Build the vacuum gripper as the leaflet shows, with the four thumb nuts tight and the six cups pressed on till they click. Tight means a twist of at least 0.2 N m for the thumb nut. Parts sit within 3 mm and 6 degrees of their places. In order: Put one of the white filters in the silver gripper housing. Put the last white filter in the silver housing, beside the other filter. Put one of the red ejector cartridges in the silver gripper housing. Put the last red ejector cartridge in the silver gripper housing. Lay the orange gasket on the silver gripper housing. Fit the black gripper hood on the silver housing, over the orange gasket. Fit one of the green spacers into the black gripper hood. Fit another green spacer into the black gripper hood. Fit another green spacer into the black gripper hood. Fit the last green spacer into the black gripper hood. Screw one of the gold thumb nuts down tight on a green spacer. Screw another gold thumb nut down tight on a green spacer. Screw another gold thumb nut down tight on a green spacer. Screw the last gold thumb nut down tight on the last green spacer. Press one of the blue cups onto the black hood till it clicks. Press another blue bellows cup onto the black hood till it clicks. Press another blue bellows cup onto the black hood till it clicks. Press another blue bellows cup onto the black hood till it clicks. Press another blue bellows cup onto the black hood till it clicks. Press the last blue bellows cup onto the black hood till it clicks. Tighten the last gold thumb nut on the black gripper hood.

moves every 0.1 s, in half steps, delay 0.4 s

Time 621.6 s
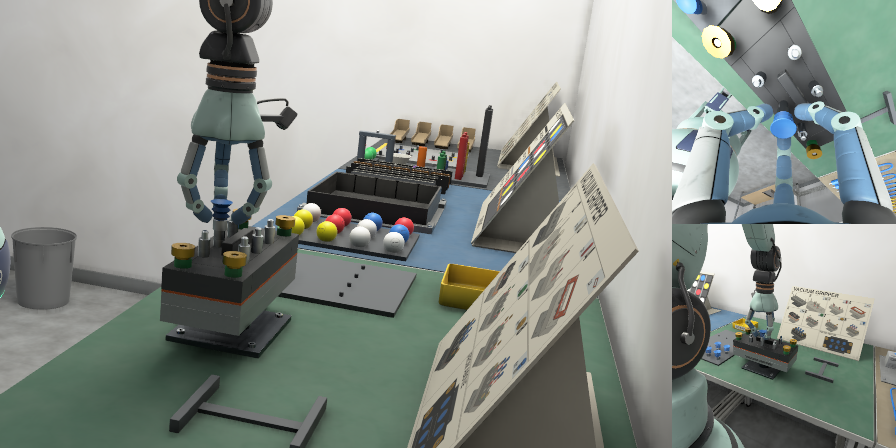C514 R469560499500600500520500402031t500476646i520512646m480512646e410434506

R502450510
R509452529500502500500
R521480567500504500500
R530510596500506503500
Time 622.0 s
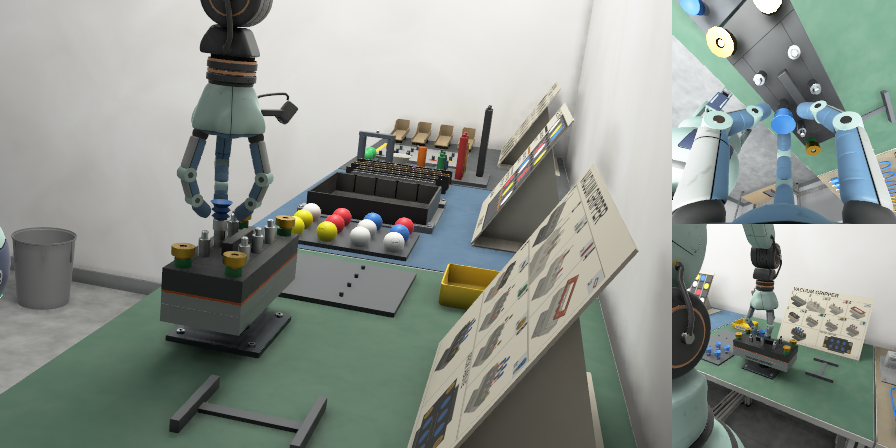C514 R469557499500600500520500402035t500474647i522513647m478513646e409433506

R534532610502506501500
R534544610501506498500
R531550604501506498500
R531556604500506500500
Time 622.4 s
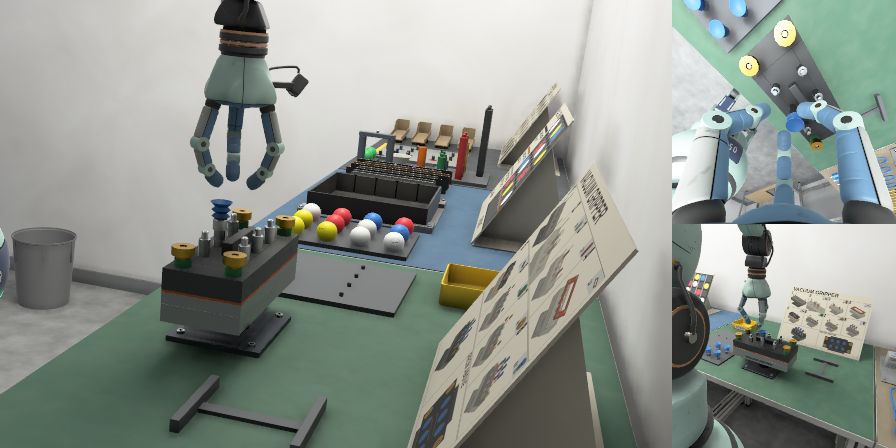C514 R473550509501600500518500402035t500474647i522513647m478513646e405431509

R532562600501506498500
R527564590503504500500
R520560574503504500500
R516554554501504498500
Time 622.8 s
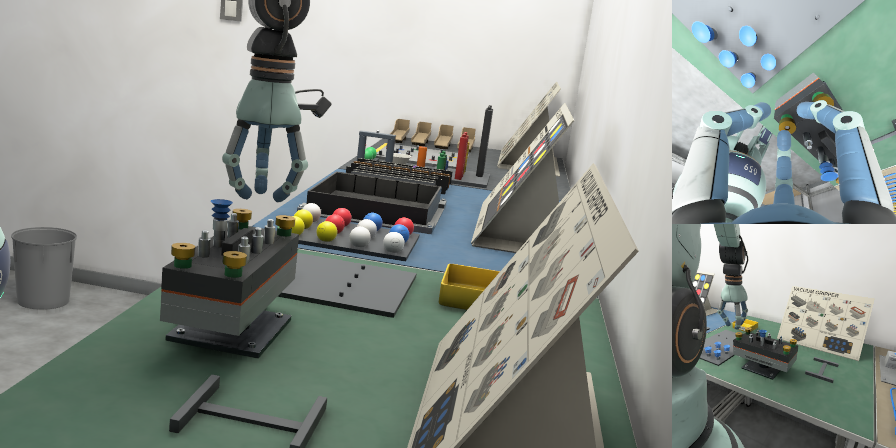C514 R480560533500600499514499401035t500474647i523513647m478513646e416437516

R511550536
R506542521
R503532508
R502522501
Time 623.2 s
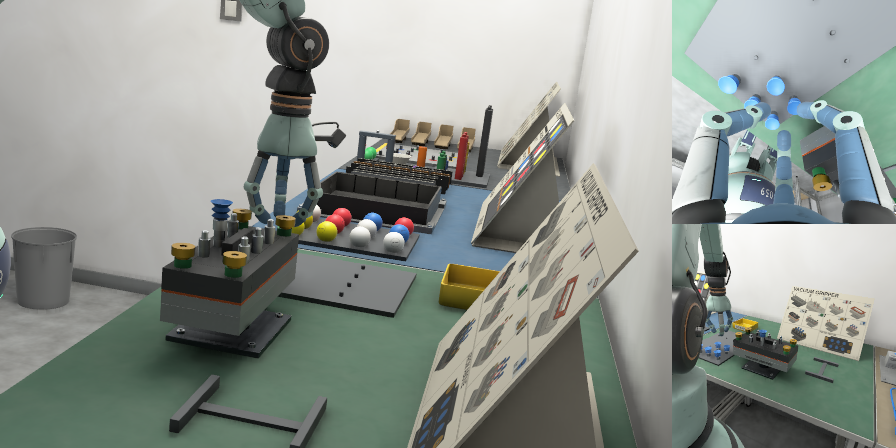C514 R485573551500600499510499401035t500474647i523513647m478513646e429447527

R500512497
R498506499
hold
hold
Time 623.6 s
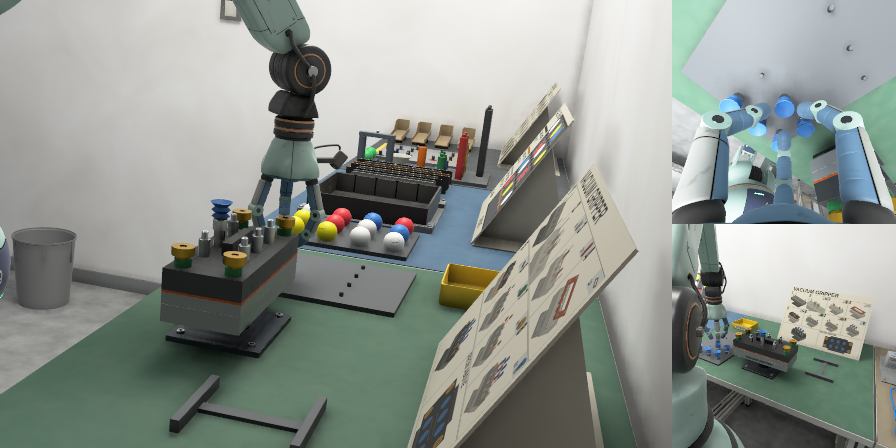C514 R487580555500600500510500400035t500474647i523513647m478513646e434453531

R502512501
R502522501t500505500i495497500m503498500
R502528501
R500526500t500505500i495497500m503498500
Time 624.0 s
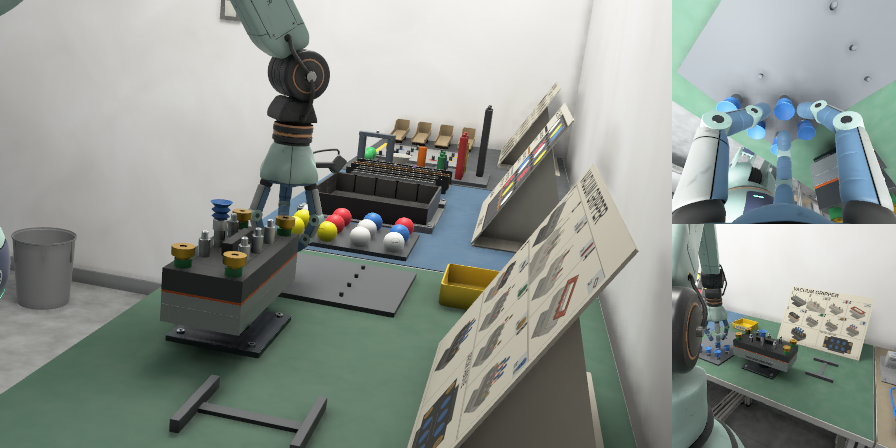C514 R487582555500600500510500400035t500474647i523513647m478513646e435454531

R500520500t500505500i495497500m503498500
R500514500t500505500i495497500m503498500
Rt500505500i495497499m504498500
Rt500501500i498499499m501500500
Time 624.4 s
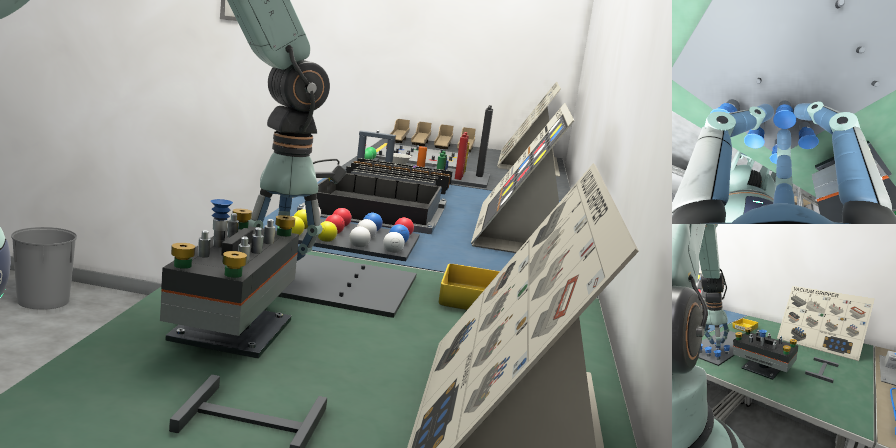C514 R487587556500600500510500400028t500478647i519511647m481511646e437456532

Rt500507496i490494494m509495495
Rt500514492i481489488m518489489
Rt500519490i476486484m523486485
Rt500517491i477487485m522487486
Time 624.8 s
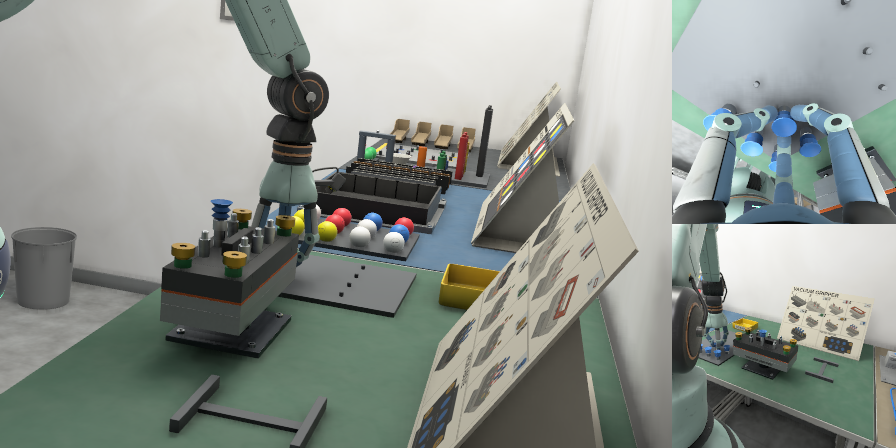C514 R487589556500600500510500400021t500483647i515509647m483510647e439458533

R500498500
R500486500i478489486m521488487
R500472497
R499452492
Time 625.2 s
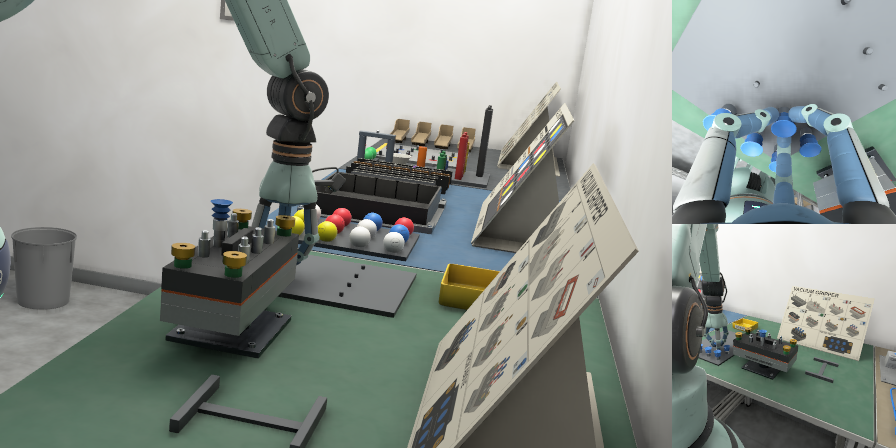C514 R487590556500600500510500400016t500485645i513507646m485509645e439458533

R497434482500496500500
R496418459500488500500
R494412437500480500500
R494416415502476501500
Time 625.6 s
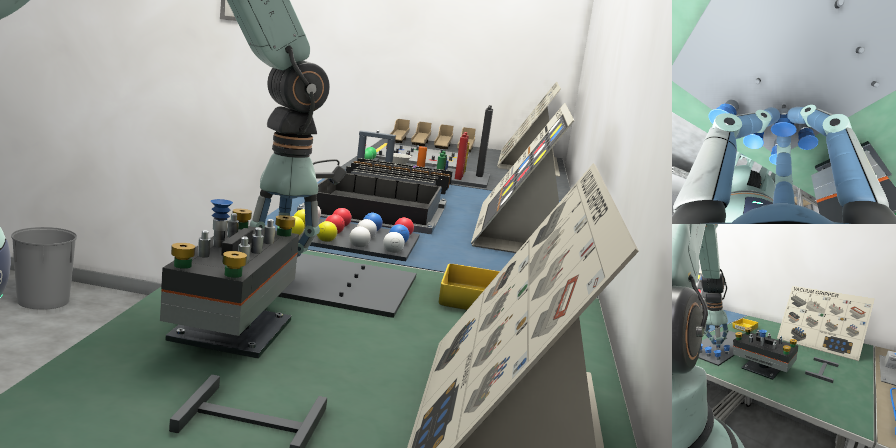C514 R487585555500600500510500400014t500486645i512507645m485508645e437456532

R492426403500472503500
R492436394499470502500
R491446391499468502500
R491454389499468502500
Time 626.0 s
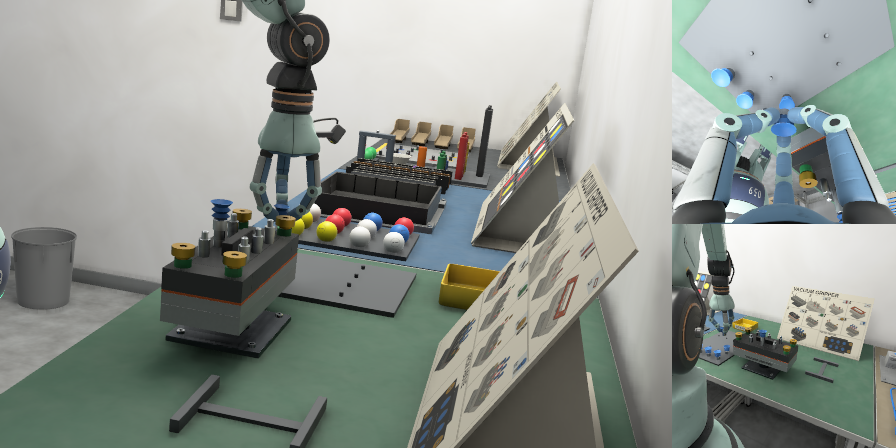C514 R486567544501600500521500402014t500486645i512507645m486508645e428446525

R491464389499468502500
R491478399499470502500
R493492414499474502500
R496510438497482500500
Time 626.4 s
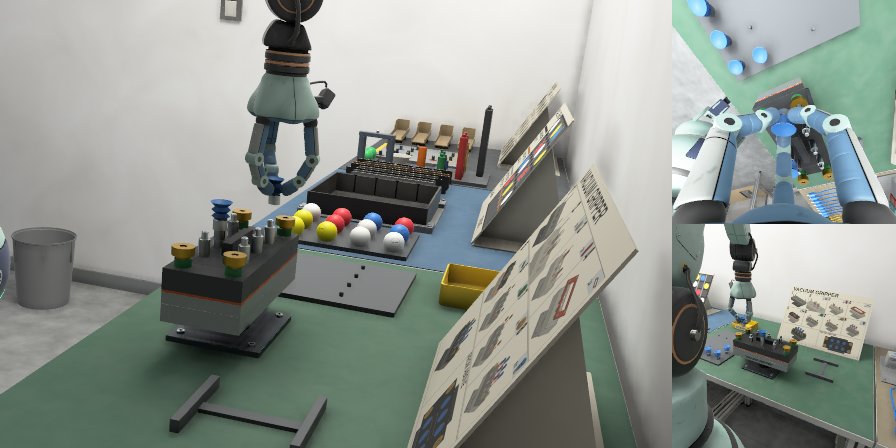C514 R484555524501600501540501408014t500486645i512507645m486508645e417437514

R499524459498488499500
R499526480
R500522494
R498516499
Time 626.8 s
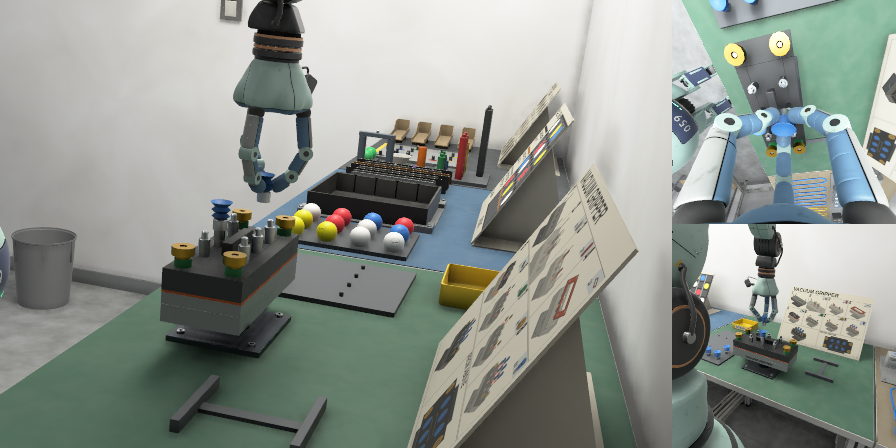C514 R482550502500600501559501419014t500486645i512507645m485508645e413435507

R500510500
hold
hold
hold
